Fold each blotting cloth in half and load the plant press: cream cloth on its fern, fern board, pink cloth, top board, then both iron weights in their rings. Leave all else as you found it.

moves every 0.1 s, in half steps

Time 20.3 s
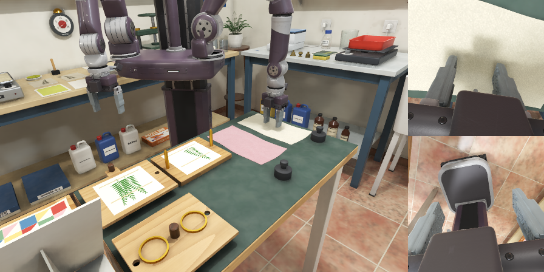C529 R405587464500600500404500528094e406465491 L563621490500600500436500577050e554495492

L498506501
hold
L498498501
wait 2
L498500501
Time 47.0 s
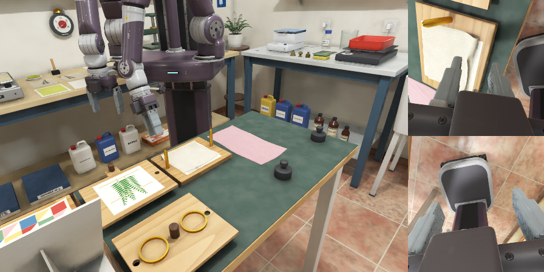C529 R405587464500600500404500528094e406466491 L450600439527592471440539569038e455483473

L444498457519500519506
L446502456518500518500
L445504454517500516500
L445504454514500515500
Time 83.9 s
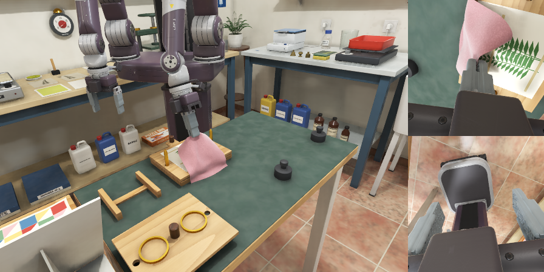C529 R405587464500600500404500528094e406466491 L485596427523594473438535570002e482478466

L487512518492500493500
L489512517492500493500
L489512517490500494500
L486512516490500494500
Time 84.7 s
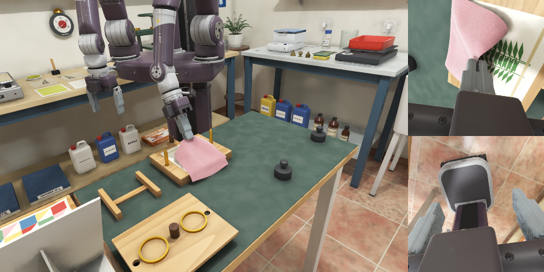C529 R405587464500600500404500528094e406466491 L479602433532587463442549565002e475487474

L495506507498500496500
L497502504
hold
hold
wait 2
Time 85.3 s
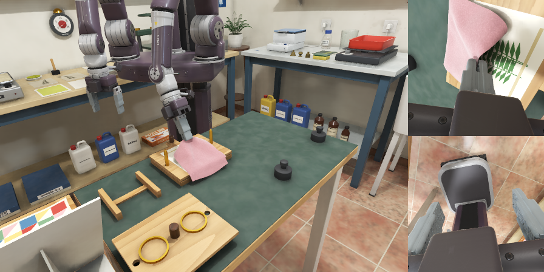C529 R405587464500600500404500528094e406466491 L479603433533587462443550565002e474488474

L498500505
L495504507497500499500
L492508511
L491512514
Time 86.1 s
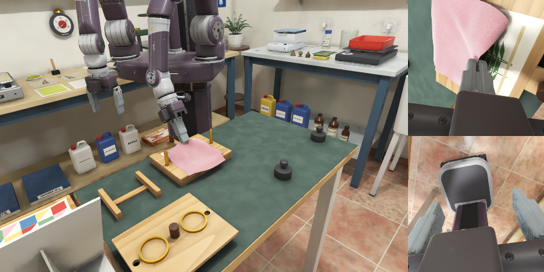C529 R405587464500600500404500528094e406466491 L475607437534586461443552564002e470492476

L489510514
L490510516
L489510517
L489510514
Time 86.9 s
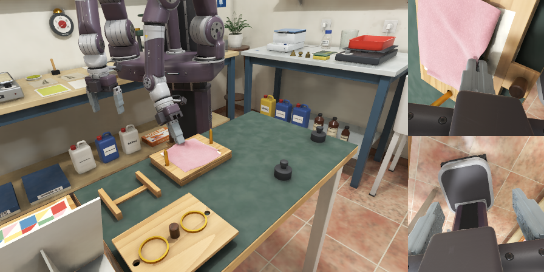C529 R405587464500600500404500528094e406466491 L471612443534585460443552564002e465496478

L498500505
hold
hold
hold
L499502503499500498500
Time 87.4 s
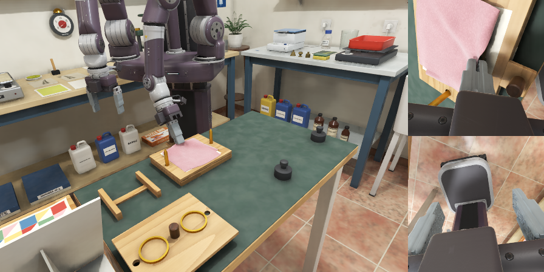C529 R405587464500600500404500528094e406466491 L470612443534585461443552564002e465496478

L499506503
L497508504496500497500e483510497
L498506505496500497500
L497504508496500497500
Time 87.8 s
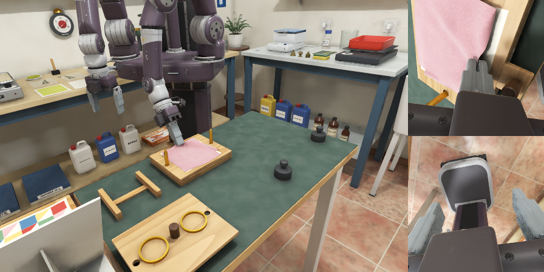C529 R405587464500600500404500528094e406465491 L470614444536584459444554563002e462498478

L499504507496500497500
L499500507e490504503
L497498508e492500502
Le496500502
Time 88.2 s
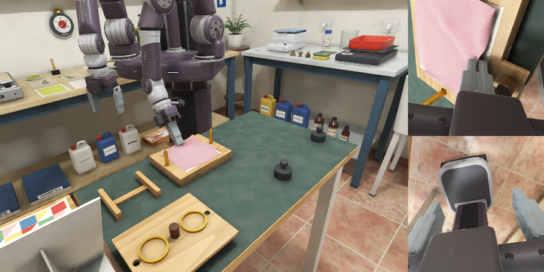C529 R405587464500600500404500528094e406465490 L469614445537583458445556562002e460499479

hold
hold
L502498499500500500506
L504496498500500500512
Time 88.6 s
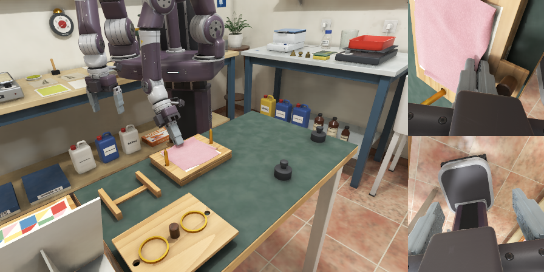C529 R405587464500600500404500528094e406465490 L469614445537583458445556562013e460499479

L505494497
L505496497
L504496498
L501494502
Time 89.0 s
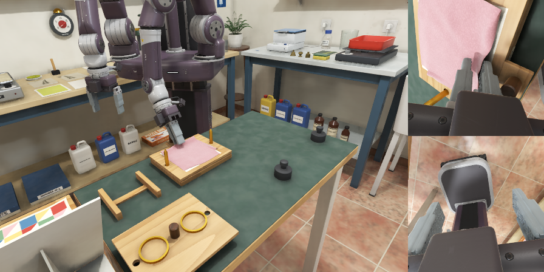C529 R405587464500600500404500528094e406465490 L470613444537583458445556562014e461498478

L497490504
L496486506
L495484507
L493482508
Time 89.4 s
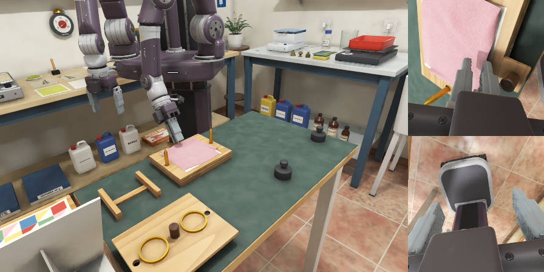C529 R405587464500600500404500528094e406465490 L469610445537583458445556562014e461496480

L494478510501500502500
L494474510505500506504
L494468510512500510500
L495462507515500512504
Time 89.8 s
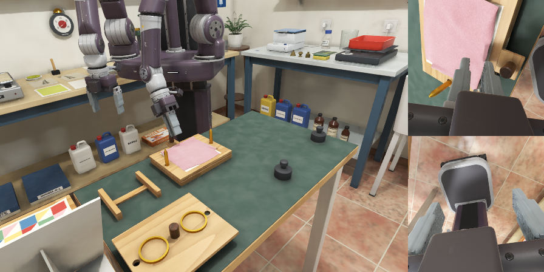C529 R405587464500600500404500528094e406465490 L467604447532587463442549565022e463489481

L497462504516500514500
L500464500516500514500
L502478499511500508500
hold
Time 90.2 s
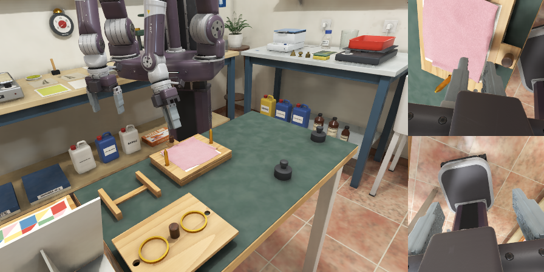C529 R405587464500600500404500528094e406465490 L467599447524593471439538570022e469480480

hold
hold
L510500497504502503500
L520502492508508503500
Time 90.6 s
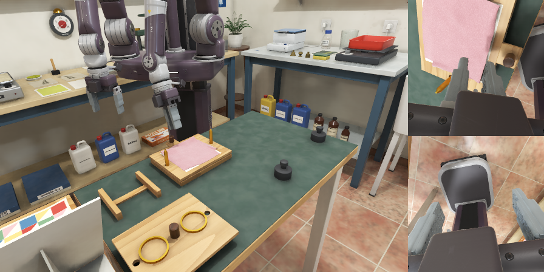C529 R405587464500600500404500528094e406465490 L468599446523593472440536571022e470479479

L533504485512514505500
L540504482515518508500
L544506480517518507500
L545508482517520507504
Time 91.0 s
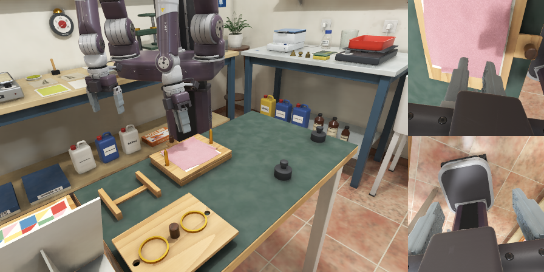C529 R405587464500600500404500528094e406465490 L477600442515597482448524582024e477478471

L545510483515520508500
L546510485515520508500
L546508485514520506500
L549508486513520504500
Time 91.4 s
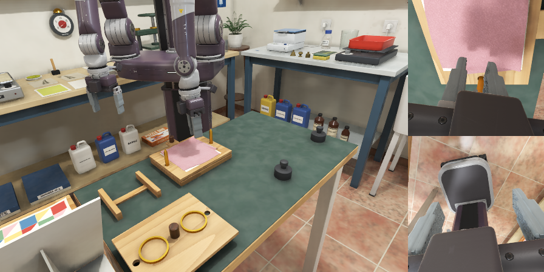C529 R405587464500600500404500528094e406465490 L487603439507599492461510591026e485478459

L548510489509520504500
L547512491507522505500
L549514491506522504500
L547520491506522504500
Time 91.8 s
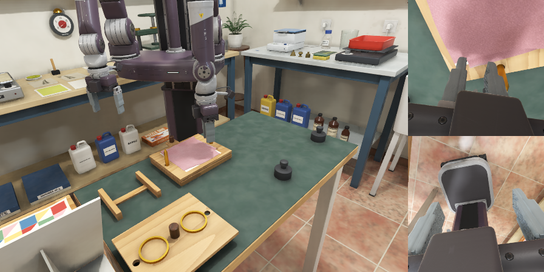C529 R405587464500600500404500528094e406465490 L497606436502600497476503597026e495479450

L538526492505518502500
L527528495503512501500
L514522497501506502500
L508514498500504500500
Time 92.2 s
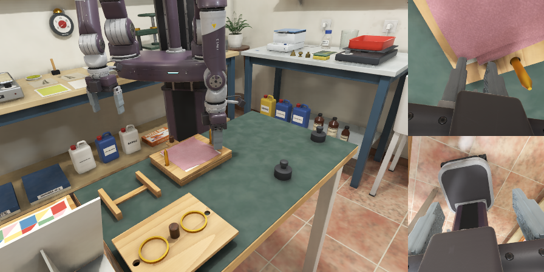C529 R405587464500600500404500528094e406465490 L502612435500600500485500599026e502485444

L504506500
hold
hold
hold
L498504501
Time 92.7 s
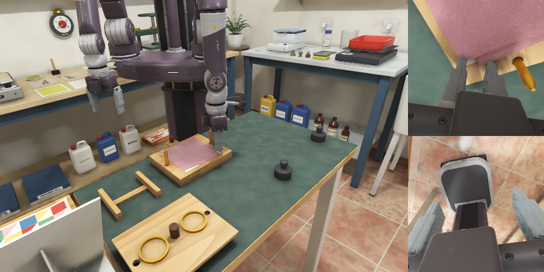C529 R405587464500600500404500528094e406465490 L503613435500600500485500599026e502486444

L496510500
L497512499
L497512499
hold
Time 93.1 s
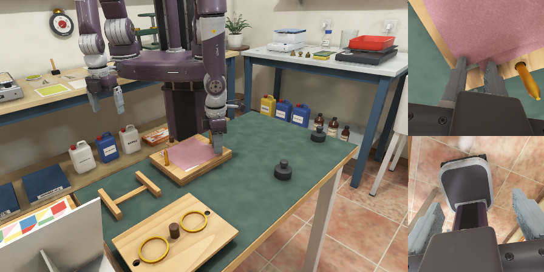C529 R405587464500600500404500528094e406465490 L502615435500600500485500599026e502489443

hold
L501498502
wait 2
L499500503
hold
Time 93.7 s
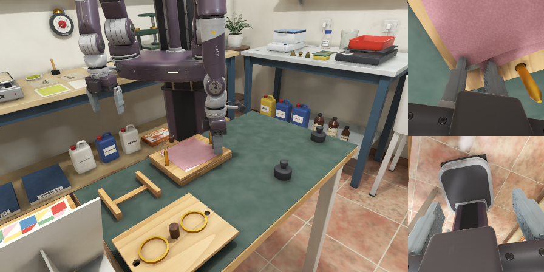C529 R405587464500600500404500528094e406465490 L502616434500600500485500599026e502489443

L499502503
hold
hold
L501500502500500500494
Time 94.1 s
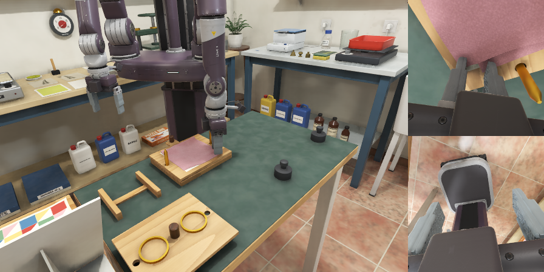C529 R405587464500600500404500528094e406465490 L502616434500600500485500599022e502489444

L499502503
L498502505500500500497
hold
L500500504
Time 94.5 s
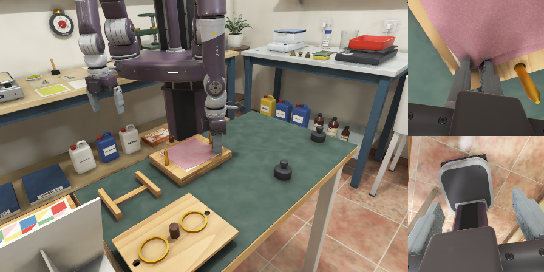C529 R405587464500600500404500528094e406465490 L502616435500600500485500599017e502489444

L499502507
L499502507500500500493
L499500507
L501502506
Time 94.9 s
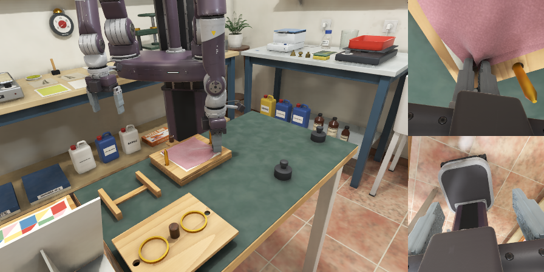C529 R405587464500600500404500528094e406465490 L502616436500600500485500599010e502489445

L499502507
L499502507500500500497
L499502507500500500497
L499502507502500499503
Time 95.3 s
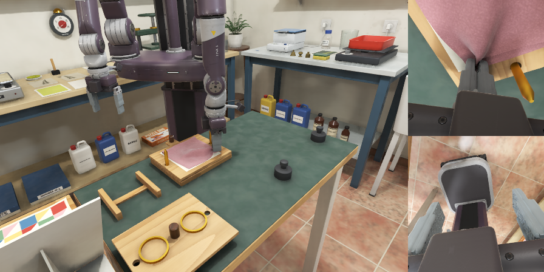C529 R405587464500600500404500528094e406465490 L502616437500600500485500599005e502489446

hold
hold
hold
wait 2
L501496502
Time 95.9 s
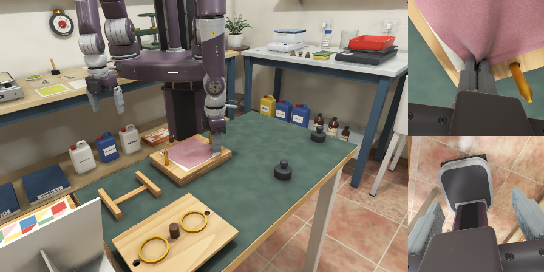C529 R405587464500600500404500528094e406465490 L502616437500600500485500599006e501489445

L501492502
L500492504
L501492502500500500506
L499492503
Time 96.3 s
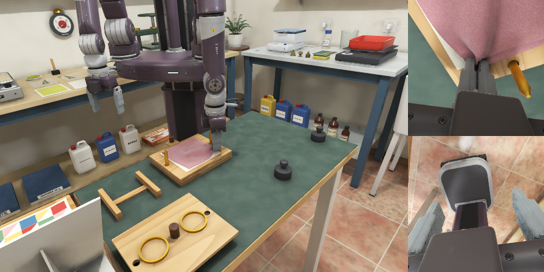C529 R405587464500600500404500528094e406465490 L502615437500600500485500599010e502488445

L499494503500500500508
L499492503
L499490503500500500506
L499482503
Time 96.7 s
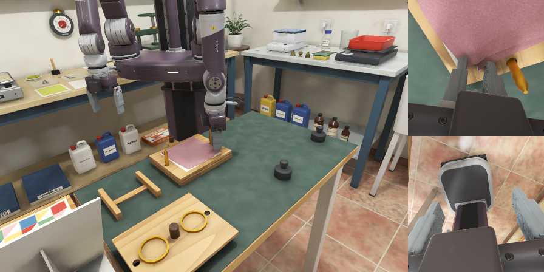C529 R405587464500600500404500528094e406465490 L502613437500600501485499599024e501486445

L500472500498498501508
L504462498500492500500
L506456495500486500500
L505472497
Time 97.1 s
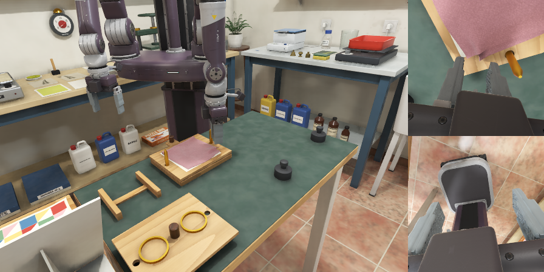C529 R405587464500600500404500528094e406465490 L503605436500600500480500598032e502479445

hold
hold
hold
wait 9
Le498502510
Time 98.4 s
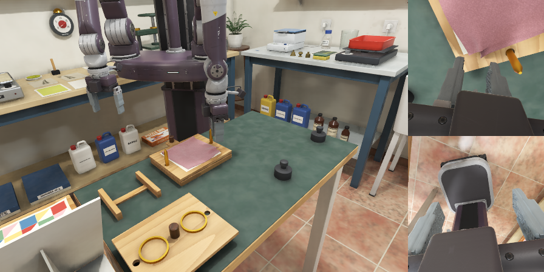C529 R405587464500600500404500528094e406465490 L503604436500600500479500598032e502478445

Le497504520
L500496500500498500508e498502530
L506480490500488500500e500492543
L511462478502478499504
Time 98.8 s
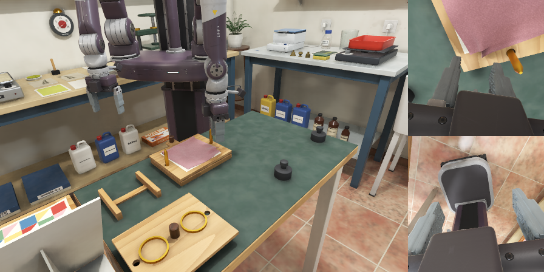C529 R405587464500600500404500528094e406465490 L504603435500600498475502597040e503476447

Re501504506 L511464474504476500500e504484538
L510482475504478500500e503504550
L505492488507488501500
hold
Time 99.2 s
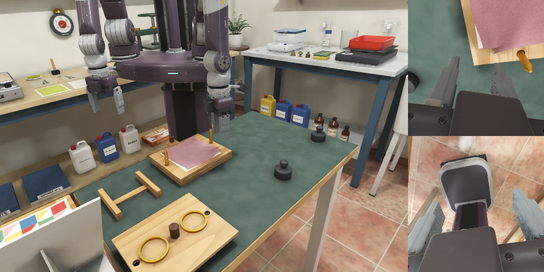C529 R405587464500600500404500528094e406466492 L506599431503600496463505593044e504473446

hold
hold
hold
hold
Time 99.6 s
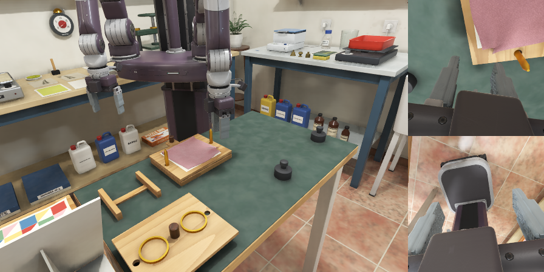C529 R405587464500600500404500528094e406466492 L505598430500600500462500592044e504472446

B501500500
B507496500
B519488500
B533481500
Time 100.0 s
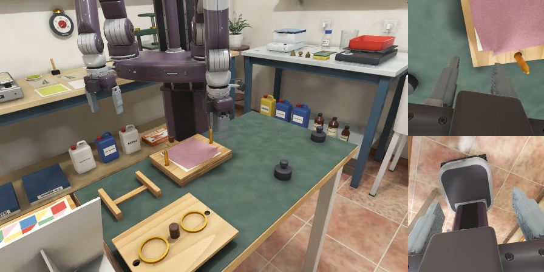C529 R403586462499600500404499528094e403466489 L503598428499600500462500592044e501472443

B543476500
B548472500
L498500496 B547472500
B543475500
